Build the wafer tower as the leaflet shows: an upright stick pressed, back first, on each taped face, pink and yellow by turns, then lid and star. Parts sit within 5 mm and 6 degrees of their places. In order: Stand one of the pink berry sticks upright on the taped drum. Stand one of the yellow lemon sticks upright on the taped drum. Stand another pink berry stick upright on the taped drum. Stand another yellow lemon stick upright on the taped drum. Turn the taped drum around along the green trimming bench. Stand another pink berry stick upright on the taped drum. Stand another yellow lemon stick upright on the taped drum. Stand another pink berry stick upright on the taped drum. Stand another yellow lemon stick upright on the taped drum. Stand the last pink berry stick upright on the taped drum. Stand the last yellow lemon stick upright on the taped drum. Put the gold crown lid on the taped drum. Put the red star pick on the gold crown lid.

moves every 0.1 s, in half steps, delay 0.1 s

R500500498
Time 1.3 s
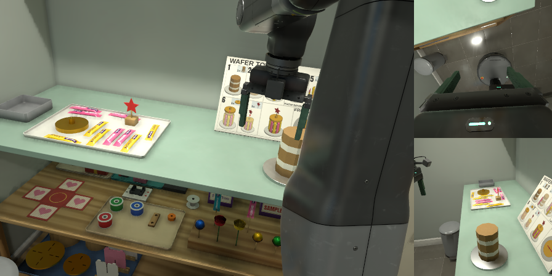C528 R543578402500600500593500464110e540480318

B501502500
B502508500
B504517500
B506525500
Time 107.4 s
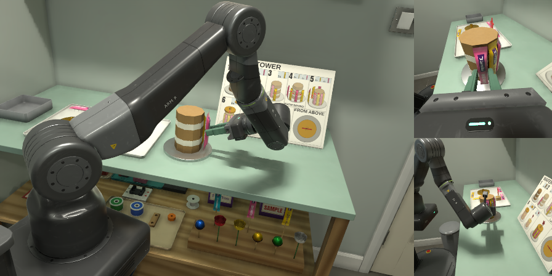C528 R514622487415542533536500593023e519530425

hold
hold
R490502500500502500500
R482506501500504500500
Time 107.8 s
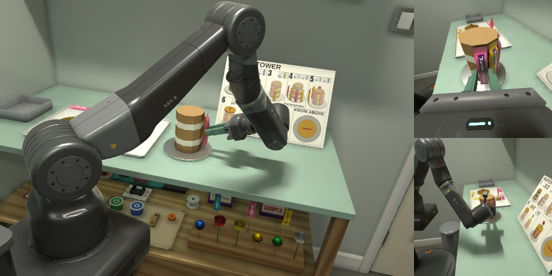C528 R513622487415542533536500593023e519530425

R480506501502504500500
R484504503
R488500503
R490498500
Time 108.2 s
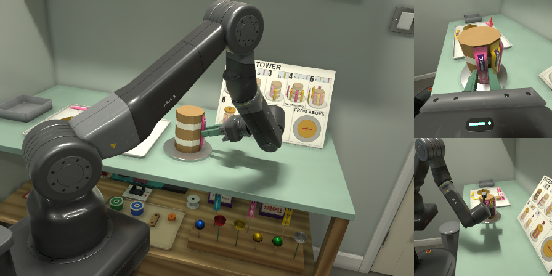C528 R510624488416542535538499592023e518529426

R492498500
R494500502
R494502502
hold
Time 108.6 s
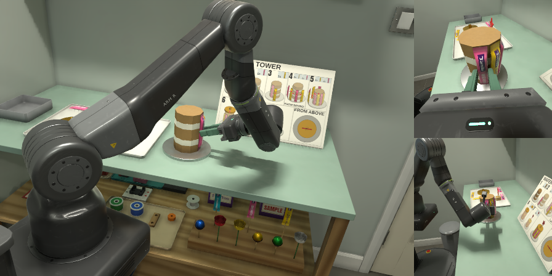C528 R509624488416542535538499592023e518529426

R496502500
R496504500
hold
R494504500498500498515
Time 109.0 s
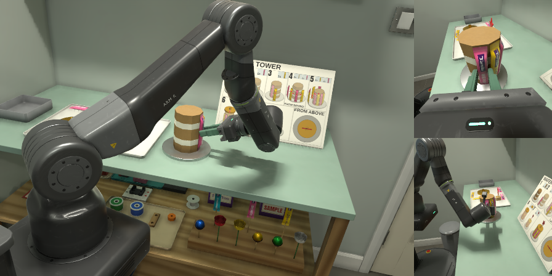C528 R509624488416541535538499592023e518529426

R492502500498500498507
hold
hold
R496502500
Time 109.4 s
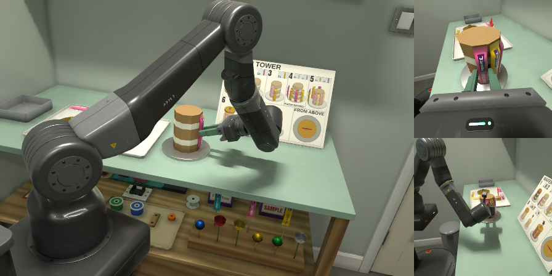C528 R508624488416541535538500592038e518529426

hold
hold
hold
R504496496
R512496493
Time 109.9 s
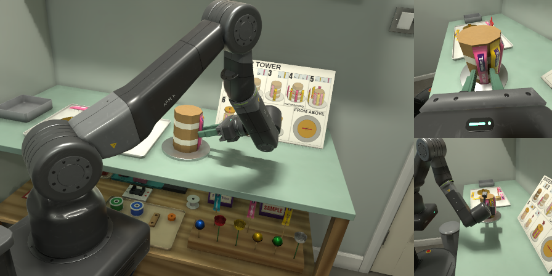C528 R508624488416542535538500592030e518529426

R520492493
R522488493500502500500
R520484495502510498500
R518482497504518494503
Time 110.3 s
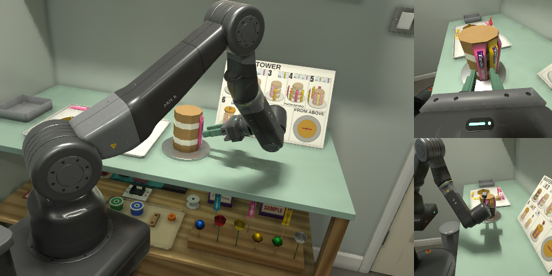C528 R513622487418542538541499591030e519528424

R518476497504524492500
R518472497502528492500
R520466499502532490500
R518462501501534486500
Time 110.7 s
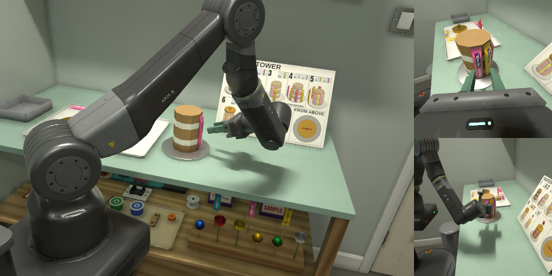C528 R518616487430546555559494580033e515519417

R508458502501534486500
R498454504501534486500
R484454511499532484500
R469456514495532484500
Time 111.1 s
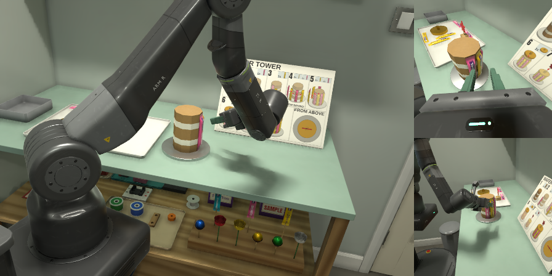C528 R519608488449551569575487565033e503505412

R455464514493532482500
R443470515493532482500
R433480517489530482500
R427488520487528481500
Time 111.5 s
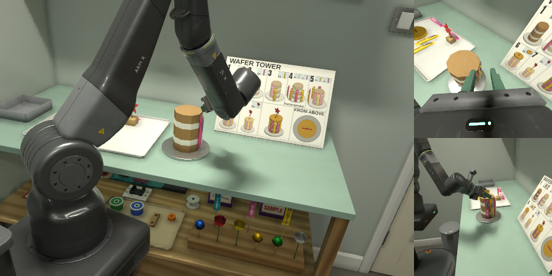C528 R507601492477562575587479544033e482492409

R417496522485526481500
R409502522481526481500
R407506522479524481500
R405510525477522483500
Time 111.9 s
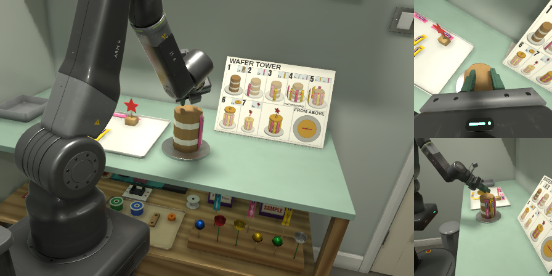C528 R490601496498572570591472531033e460486409

R407514524475522485500
R411518524475522489500
R415524520474522491500
R419528514472522495500
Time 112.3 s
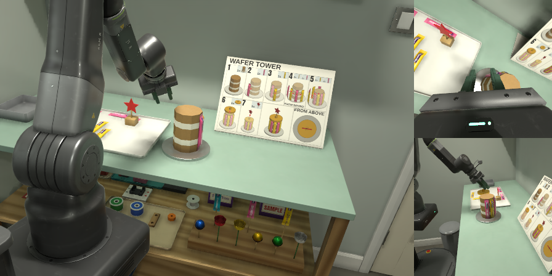C528 R470604502517582555592467521033e445487414

R422528510472524499500
R430526507472524499500
R434524507472524501500
R438524507472524505500
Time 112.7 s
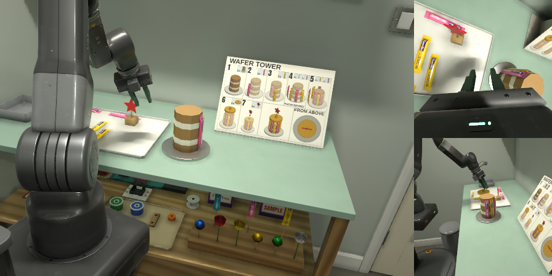C528 R453610504526591532595470511033e434492423

R440526505472522507500
R440528503472522509500
R440528503473522511500
R444528505471520511500
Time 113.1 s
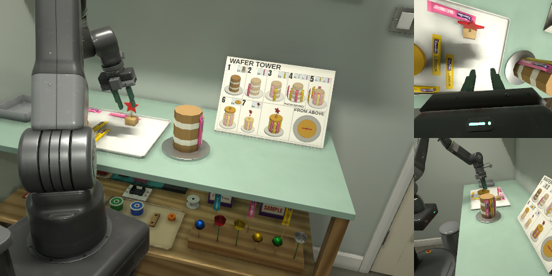C528 R438617506523597505597477498033e427499434

R450528502471518513500
R452528500473518513500
R454528498471516515500
R456528498471514515500
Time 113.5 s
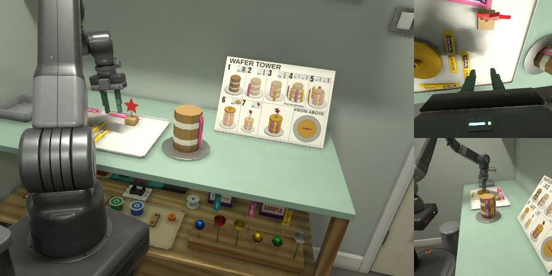C528 R428623506514598483598484490033e423509446

R466528498473512513500
R472524495477512513500
R482520493480510511500
R490514492486506509500
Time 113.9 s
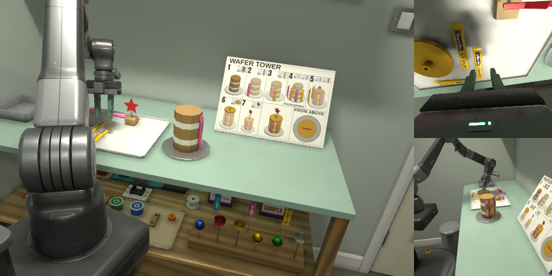C528 R420629506502593463598492483033e422519454

R494508494492504506500
R498504496496502502500
hold
hold
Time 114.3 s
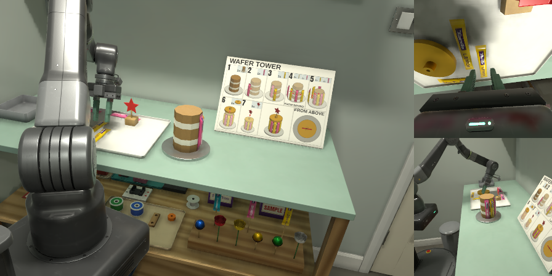C528 R419631505498591458598494481033e422521456

hold
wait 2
R504498496
hold
R502498498
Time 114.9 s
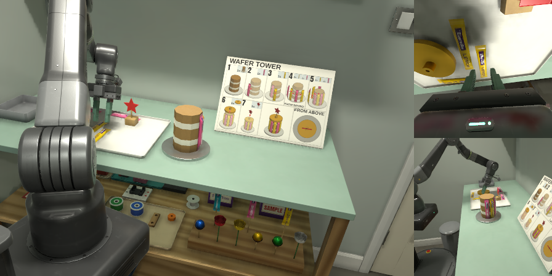C528 R419631505498591458598494481033e423521456

hold
hold
R501520486
R501540478498502500500
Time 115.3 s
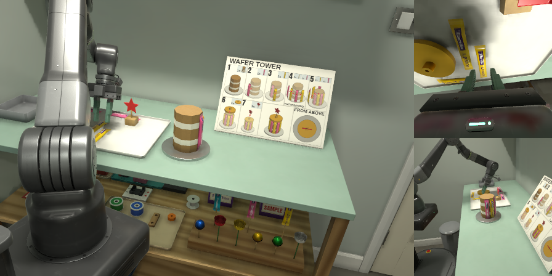C528 R419633504498591458598494481033e422521456

R499540478
R499532482
R499522486
R500512490
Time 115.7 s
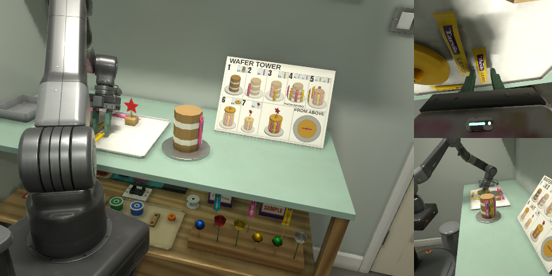C528 R419641501497590457598494481033e421524458

hold
hold
R500498498502500500485
hold
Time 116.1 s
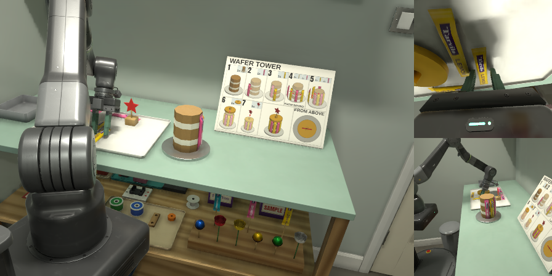C528 R419641500498591458598494481033e421524458

hold
hold
hold
hold
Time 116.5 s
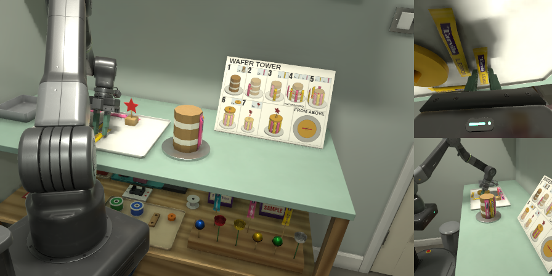C528 R419641500498591458598494481024e421524458

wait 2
R508480494502498502500
R513462487506496502500
R521458477514494503500
R529462469522492505500
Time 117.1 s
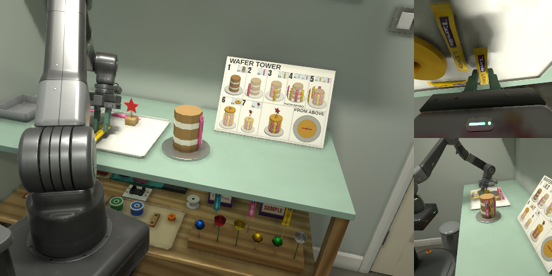C528 R421636498497593463599496483024e423516453

R538464462528490505500
R546466458530488507500
R554468455532486506500
R560472455534486506500
